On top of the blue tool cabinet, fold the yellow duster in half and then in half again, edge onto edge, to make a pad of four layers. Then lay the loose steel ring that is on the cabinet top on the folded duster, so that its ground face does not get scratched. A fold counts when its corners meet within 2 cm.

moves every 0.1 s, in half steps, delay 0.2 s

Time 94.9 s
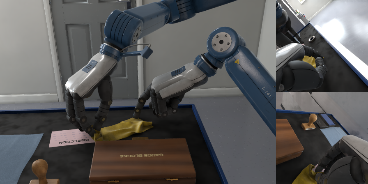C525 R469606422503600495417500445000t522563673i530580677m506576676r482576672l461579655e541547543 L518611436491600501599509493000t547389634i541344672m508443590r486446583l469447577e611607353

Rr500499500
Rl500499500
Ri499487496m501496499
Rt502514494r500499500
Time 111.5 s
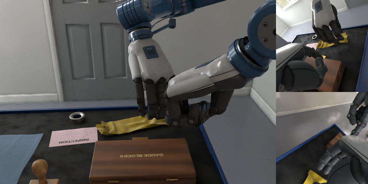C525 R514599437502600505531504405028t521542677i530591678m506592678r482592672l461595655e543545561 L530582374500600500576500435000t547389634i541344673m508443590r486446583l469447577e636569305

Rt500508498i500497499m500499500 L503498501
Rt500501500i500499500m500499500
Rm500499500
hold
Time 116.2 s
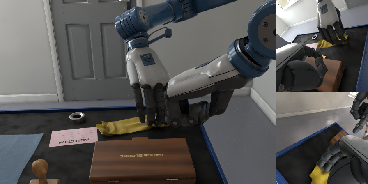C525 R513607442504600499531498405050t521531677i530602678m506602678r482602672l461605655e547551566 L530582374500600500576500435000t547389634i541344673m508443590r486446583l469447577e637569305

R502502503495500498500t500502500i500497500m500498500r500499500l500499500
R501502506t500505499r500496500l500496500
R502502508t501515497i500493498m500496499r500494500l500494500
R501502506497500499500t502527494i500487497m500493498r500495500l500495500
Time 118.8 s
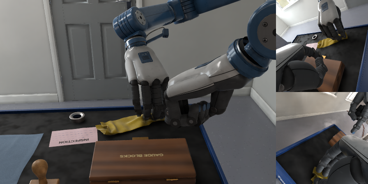C525 R512607445505600495531493405016t522548676i529586678m506587678r483584672l461586655e549553570 L530582374500600500576500435000t547389634i541344673m508443590r486446583l469447577e636569305

R501492506t500494500i500505500m500505500r500506500l500506500
R501494506t500495500i500505500m500505500r500505500l500505500
hold
hold
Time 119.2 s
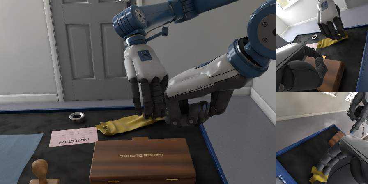C525 R512606446505600494531493405029t521541676i529592678m506592678r482593672l461595655e549552571 L530582374500600500576500435000t547389634i541344673m508443590r486446583l469447577e637569305

hold
hold
R501502502504500502500
R501506502506500503500
R503506501e493494488
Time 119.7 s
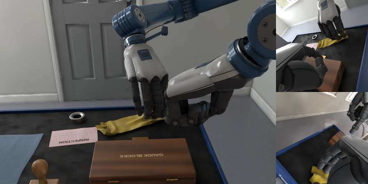C525 R511606446505600495531493405035t521538676i529595678m506595678r482595672l461598655e549552570 L530582374500600500576500435000t547389634i541344673m508443590r486446583l469447577e637569305

R503504501e496496493
hold
R502500503
hold
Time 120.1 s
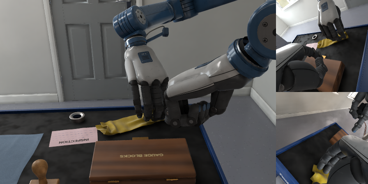C525 R511607446504600498532496405035t521538676i529595678m506595678r482595672l461598655e548551570 L530582374500600500576500435000t547389634i541344673m508443590r486446583l469447577e637569305

Rt500500501
Ri500499500m500499500r500499500l500498500
R502500503t500503500i500498500r500496500l500497500
R501500506t501515496i500492498m500496499r500494500l500494500
R501500506t502527492i500486496m500493498r500495500
R501500506t503531489i500484495m500491497r500497500
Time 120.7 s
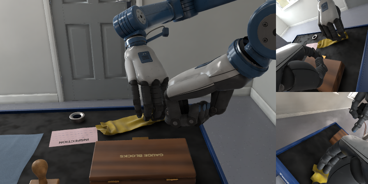C525 R511607446504600498532497405031t521541676i529593678m506594677r482593672l461595655e548551570 L530582374500600500576500435000t547389634i541344673m508443590r486446583l469447577e637569305

R501498506t503522491i499488496m500492497r500497500l500498500
R501498506t502515494i499490497m500494499r500497500l500497500
R501498506i499488497m500496500r500497500l500496500
R501498506m500497500r500497500l500496500
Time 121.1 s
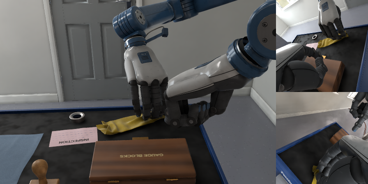C525 R511608447504600497531496405000t522564670i529583675m506583674r482588672l461591655e549551571 L530582374500600500576500435000t547389634i541344673m508443590r486446583l469447577e637569305

Rt502510496i500489497m500498500r500496500l500496500
R502498503t501505499i500492498m500500501r500496500l500497500
Rt501499501i500495499m500501501l500498500
Rt500496503i500497500m500502502r500498500l500498500
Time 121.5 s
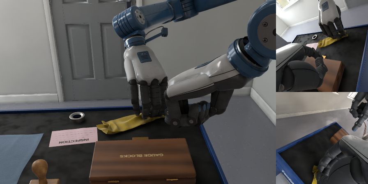C525 R511608448504600497532496405000t522564671i529583676m506580675r482583673l461585655e549551571 L530582374500600500576500435000t547389634i541344673m508443590r486446583l469447577e637569305

Rt500494503i500498500
Rt500494502r500498500l500498500
Rt500495502i500501501r500498500
Rt500495502
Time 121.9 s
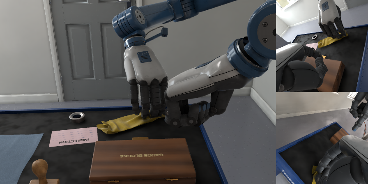C525 R511608448504600497532496405002t522558674i530580676m506582677r482580673l461583655e549551571 L530582374500600500576500435000t547389634i541344673m508443590r486446583l469447577e637569305

Ri500501501
Rm500500501r500499500l500499500
Rt500497501
R501498502505500502500r500499500l500499500
R500496504514500504500l500499500
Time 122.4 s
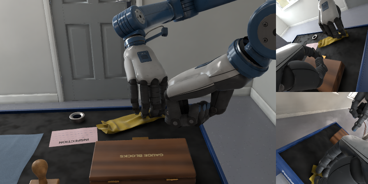C525 R511607448504600497532496405007t522554675i530582678m506583678r483578673l460581655e549551571 L530582374500600500576500435000t547389634i541344673m508443590r486446583l469447577e637569305

R500496504517500506500
R499496503513500506500t500496500i500502500m500502500r500504500l500504500
R502496503509500504500t500494500i500505500m500505500r500509500l500509500
R504496502508500502500t500494500i500506500m500506500r500510500l500509500
